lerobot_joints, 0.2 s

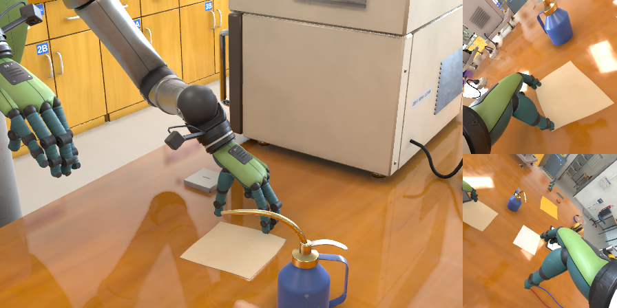R joints 57 19 -54 113 37 -97 45, 512 0 260, 0 0 -100, 93 37 0, 96, tips 15 -12 123, 21 106 124, 4 106 125, -13 107 122, -28 104 102. L joints 7 31 -11 106 8 -78 43, 515 344 37, -1 -1 -100, -90 -43 1, 88, tips 15 5 125, 24 -98 126, 7 -98 126, -10 -40 66, -21 -40 59. Camera 1323 -227 630, -75 51 -43, 56 83 -1
{"right_j1.pos": 57.2, "right_j2.pos": 19.4, "right_j3.pos": -53.6, "right_j4.pos": 113.0, "right_j5.pos": 37.2, "right_j6.pos": -97.2, "right_j7.pos": 44.6, "right_grip.pos": 100, "right_thumb_x.pos": 14.9, "right_thumb_y.pos": -12.0, "right_thumb_z.pos": 123.1, "right_index_x.pos": 21.1, "right_index_y.pos": 105.6, "right_index_z.pos": 124.2, "right_middle_x.pos": 3.9, "right_middle_y.pos": 106.3, "right_middle_z.pos": 125.3, "right_ring_x.pos": -12.6, "right_ring_y.pos": 106.7, "right_ring_z.pos": 121.6, "right_little_x.pos": -28.1, "right_little_y.pos": 104.3, "right_little_z.pos": 102.2, "left_j1.pos": 7.1, "left_j2.pos": 31.0, "left_j3.pos": -10.7, "left_j4.pos": 106.2, "left_j5.pos": 8.5, "left_j6.pos": -78.4, "left_j7.pos": 42.8, "left_grip.pos": 92, "left_thumb_x.pos": 15.0, "left_thumb_y.pos": 4.9, "left_thumb_z.pos": 124.8, "left_index_x.pos": 23.6, "left_index_y.pos": -97.8, "left_index_z.pos": 125.7, "left_middle_x.pos": 6.6, "left_middle_y.pos": -98.3, "left_middle_z.pos": 125.6, "left_ring_x.pos": -9.9, "left_ring_y.pos": -40.0, "left_ring_z.pos": 65.7, "left_little_x.pos": -21.0, "left_little_y.pos": -39.5, "left_little_z.pos": 59.4}

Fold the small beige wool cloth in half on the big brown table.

{"right_j1.pos": 57.2, "right_j2.pos": 19.4, "right_j3.pos": -53.6, "right_j4.pos": 113.0, "right_j5.pos": 37.2, "right_j6.pos": -97.3, "right_j7.pos": 44.6, "right_grip.pos": 100, "right_thumb_x.pos": 14.9, "right_thumb_y.pos": -12.0, "right_thumb_z.pos": 123.1, "right_index_x.pos": 21.1, "right_index_y.pos": 105.6, "right_index_z.pos": 124.3, "right_middle_x.pos": 3.9, "right_middle_y.pos": 106.3, "right_middle_z.pos": 125.3, "right_ring_x.pos": -12.6, "right_ring_y.pos": 106.7, "right_ring_z.pos": 121.6, "right_little_x.pos": -28.2, "right_little_y.pos": 104.3, "right_little_z.pos": 102.2, "left_j1.pos": 7.2, "left_j2.pos": 30.2, "left_j3.pos": -11.1, "left_j4.pos": 102.8, "left_j5.pos": 7.4, "left_j6.pos": -75.5, "left_j7.pos": 43.0, "left_grip.pos": 92, "left_thumb_x.pos": 15.2, "left_thumb_y.pos": 4.4, "left_thumb_z.pos": 125.0, "left_index_x.pos": 23.6, "left_index_y.pos": -98.0, "left_index_z.pos": 125.6, "left_middle_x.pos": 6.8, "left_middle_y.pos": -98.3, "left_middle_z.pos": 125.5, "left_ring_x.pos": -9.9, "left_ring_y.pos": -40.0, "left_ring_z.pos": 65.7, "left_little_x.pos": -20.7, "left_little_y.pos": -39.5, "left_little_z.pos": 59.5}
